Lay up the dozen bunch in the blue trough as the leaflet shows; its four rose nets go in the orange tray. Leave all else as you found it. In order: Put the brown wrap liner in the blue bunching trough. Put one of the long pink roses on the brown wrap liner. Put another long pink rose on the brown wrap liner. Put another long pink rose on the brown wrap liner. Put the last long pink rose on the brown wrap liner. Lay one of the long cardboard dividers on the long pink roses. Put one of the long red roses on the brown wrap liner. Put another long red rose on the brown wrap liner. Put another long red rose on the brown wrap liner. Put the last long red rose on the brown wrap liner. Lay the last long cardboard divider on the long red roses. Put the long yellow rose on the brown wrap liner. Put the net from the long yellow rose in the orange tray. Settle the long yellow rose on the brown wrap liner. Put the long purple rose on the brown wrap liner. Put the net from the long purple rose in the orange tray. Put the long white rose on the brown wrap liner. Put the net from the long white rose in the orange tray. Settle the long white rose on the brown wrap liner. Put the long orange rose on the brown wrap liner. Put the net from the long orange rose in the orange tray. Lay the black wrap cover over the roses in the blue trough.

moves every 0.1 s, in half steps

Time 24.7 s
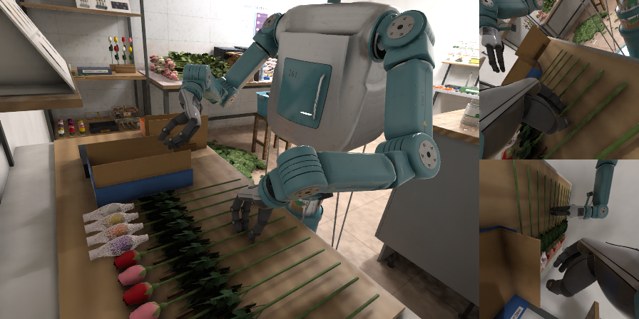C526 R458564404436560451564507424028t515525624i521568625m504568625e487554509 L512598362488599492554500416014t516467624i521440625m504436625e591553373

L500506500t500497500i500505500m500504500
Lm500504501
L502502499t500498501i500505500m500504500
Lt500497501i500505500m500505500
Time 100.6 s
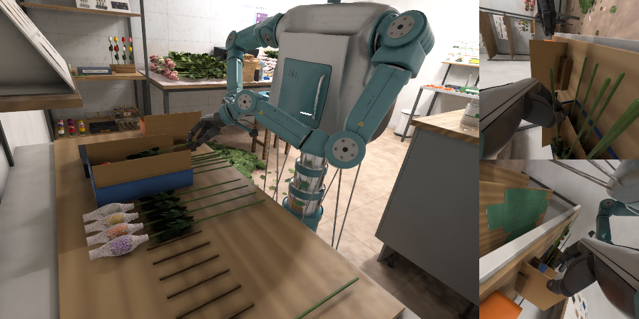C526 R474583496419525447556507418027t515526624i521568626m504568626e497512587 L470583436445576464555500417000t512455623i521453625m504448625e569562400

L504528499516502475500t504495499i499502499
L501524498513502480500t504494499
L499518498509502485500
L499512498506502490500t504495499i500501500
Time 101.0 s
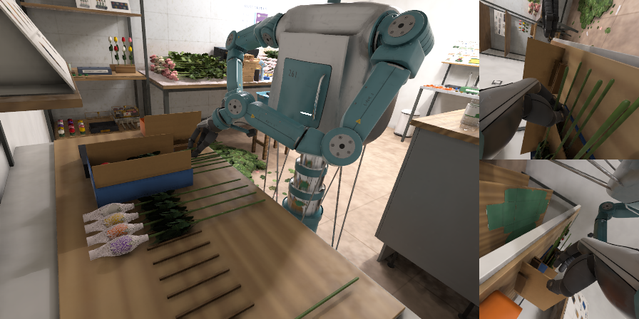C526 R474583496419525447556507417027t515526624i521568626m504568626e497512587 L471588436456586472554500416000t512455623i521453624m504448625e566560399

L500506500t504500499i500498500m500500499
Lt504508501i500491502m500494500
Lt503513501i501486501m500490500
Lt504512501
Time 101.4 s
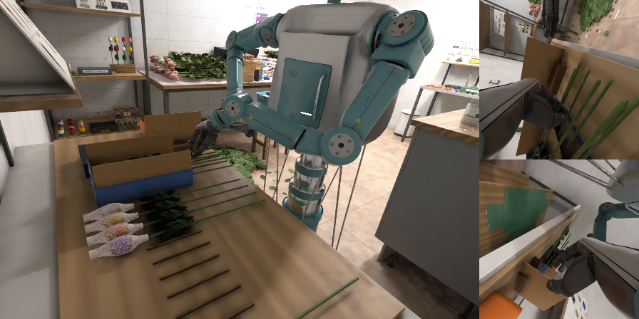C526 R474583496419525447556507417027t515526624i521568626m504568626e497512587 L471589436459587474553500415002t513461624i521447626m504442625e565560399

Li500488500
Li499495499
L500496500
L500476500
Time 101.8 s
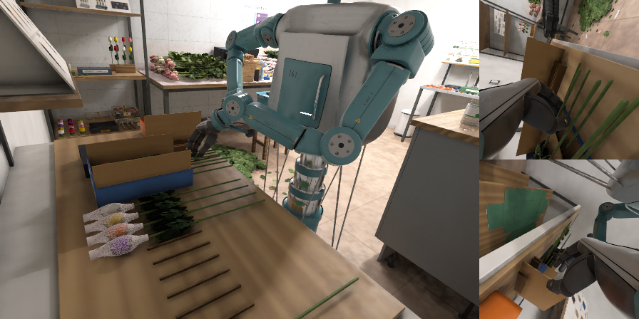C526 R474583496419525447556507417027t515526624i521568626m504568626e497512587 L471589436459587474553500415016t515468624i521437625m504437625e565559399

L503452495
L517442471501500498500
L531446444502498493500t500501501
L544468422502498493500e530484434
